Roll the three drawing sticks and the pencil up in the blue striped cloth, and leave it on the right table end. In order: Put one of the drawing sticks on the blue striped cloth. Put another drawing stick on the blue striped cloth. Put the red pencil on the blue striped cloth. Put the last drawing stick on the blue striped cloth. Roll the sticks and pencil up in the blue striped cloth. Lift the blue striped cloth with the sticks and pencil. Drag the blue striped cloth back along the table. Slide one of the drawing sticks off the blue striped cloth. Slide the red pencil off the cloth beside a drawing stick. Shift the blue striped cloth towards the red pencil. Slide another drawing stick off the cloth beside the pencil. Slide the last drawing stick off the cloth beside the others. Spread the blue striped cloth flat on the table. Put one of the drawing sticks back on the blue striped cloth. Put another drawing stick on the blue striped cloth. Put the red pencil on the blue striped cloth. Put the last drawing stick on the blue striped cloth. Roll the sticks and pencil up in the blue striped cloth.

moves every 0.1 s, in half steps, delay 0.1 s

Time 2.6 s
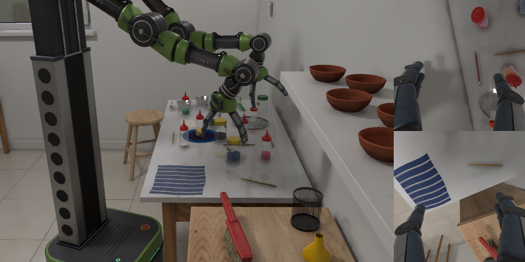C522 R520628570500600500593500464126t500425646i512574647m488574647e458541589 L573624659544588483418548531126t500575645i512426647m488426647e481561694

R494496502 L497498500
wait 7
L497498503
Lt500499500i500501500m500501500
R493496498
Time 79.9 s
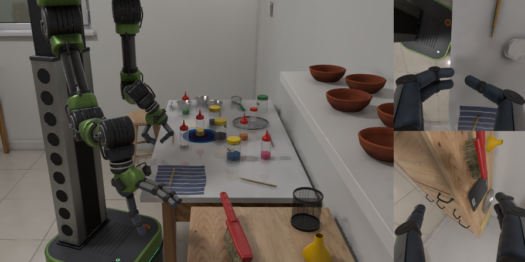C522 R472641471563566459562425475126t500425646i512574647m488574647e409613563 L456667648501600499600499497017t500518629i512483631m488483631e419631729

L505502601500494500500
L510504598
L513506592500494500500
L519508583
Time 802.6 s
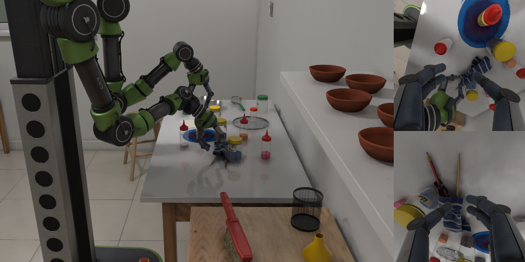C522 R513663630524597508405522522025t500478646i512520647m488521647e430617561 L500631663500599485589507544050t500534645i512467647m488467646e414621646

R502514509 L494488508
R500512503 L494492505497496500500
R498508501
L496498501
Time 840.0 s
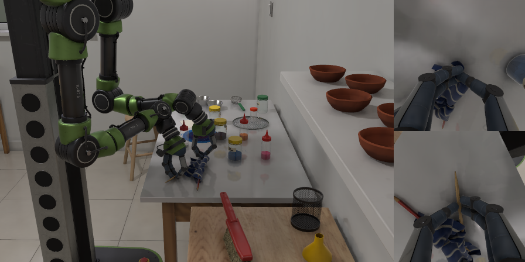C522 R477673587500600499420500560002t500490644i512509645m488509645e408621532 L504669622500600500600500505000t500504641i512498643m488493644e407620653

L506496513
L506496513
L505498512502498499500
L506498511
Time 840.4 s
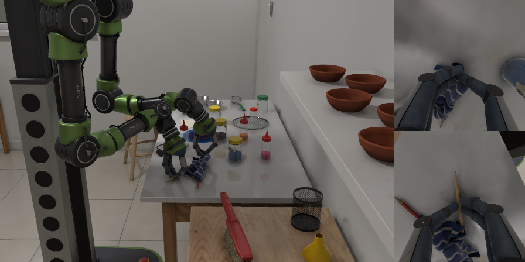C522 R477673587500600499420500560002t500490644i512509645m488509645e408621532 L505669624500600500600500506000t500504641i512498643m488493644e407620653

L506498511500498500500
L506498513500498500500m500514494
L506498513
L506498513500498500500
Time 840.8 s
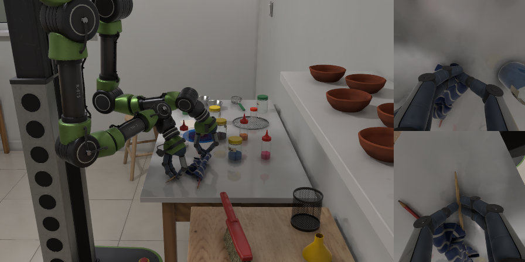C522 R478673587500600500420500560002t500490644i512509645m488509645e408621532 L506669626500600500600500507000t500504641i512498643m488492645e408620652

L507498512
L507498515500498500500
L507498515502498499500
L508498516i500508496
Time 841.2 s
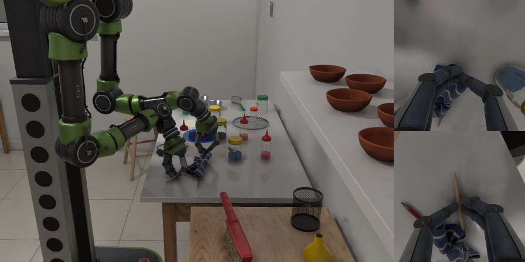C522 R478673587500600500420500560002t500490644i512509645m488509645e408621532 L507669628500600499600500508000t500503641i512498643m488492645e408620652

Rt500505498i500496499m500495498 L506498513502498499500
R496506498t500500501i500500501m500498500 L505498512500498500500
Rt500498502i500501501m500499500 L505496512500498500500
Rt500498501 L507496512500498500500
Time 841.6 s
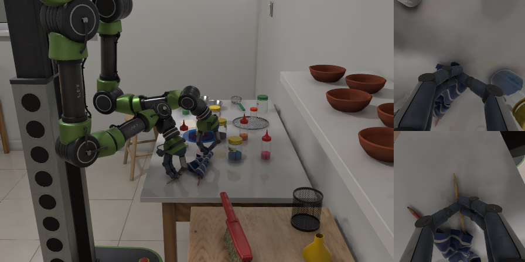C522 R478673587500600500420500560000t500493643i512507645m488508645e408621532 L509668631500600500600500509000t500503641i512498643m488492645e408621651

L507498512500498500500
L506498511500498500500
L506500511500498500500
Rm500499500 L505498512
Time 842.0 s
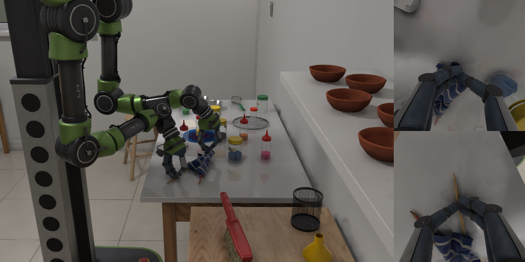C522 R478673587500600500420500560000t500492643i512507645m488508645e408621532 L510668633500600500599500510000t500503641i512498643m488492645e409621651

L505500509500498500500
L502500506
Rt500501500 L500500503
hold
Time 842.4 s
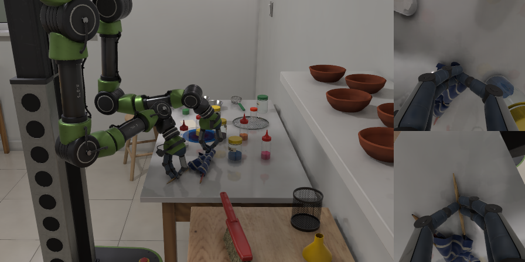C522 R478673587500600500420500560000t500491643i512507645m488508645e408621532 L511668634500600500599500511000t500503641i512498643m488492645e410621650

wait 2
L498498501
L499498506500498500500
L500498510500496500500
L500498513
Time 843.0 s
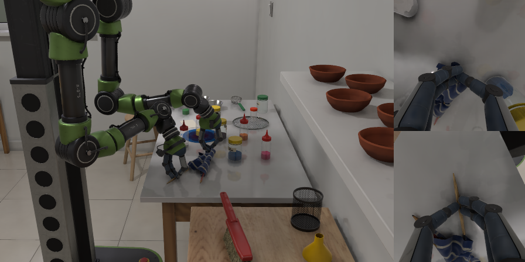C522 R478673587500600500420500560000t500491643i512507645m488508645e408621532 L511668635500600500599500512000t500503641i512498643m488492645e409621650

L500498513502496499500
L500498513502496499500
L500498513500494500500
L501498514
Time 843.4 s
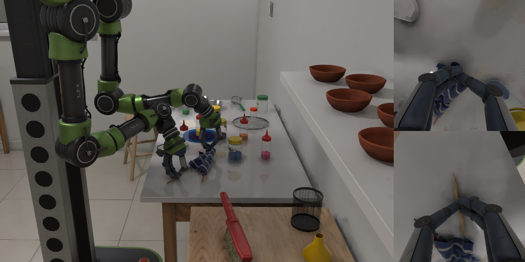C522 R478673587500600500420500560000t500491643i512507645m488508645e408621532 L511668637500600500599500514000t500503641i512498643m488492645e409621650

L501498514500496500500
L500500513502496499500
L500500513502496499500
L500498513500494500500
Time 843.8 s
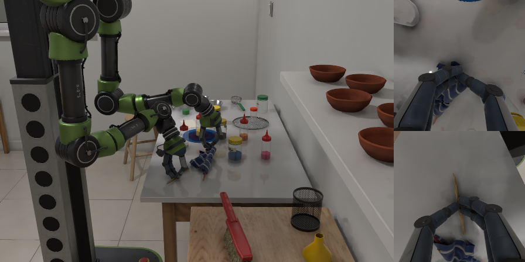C522 R478673587500600500420500560000t500491643i512507645m488508645e408621532 L512668640501600500599499517000t500503641i512498643m488492645e409621650

L500498513
L500498513500496500500
L500498513502496499500
L499498511502496499500
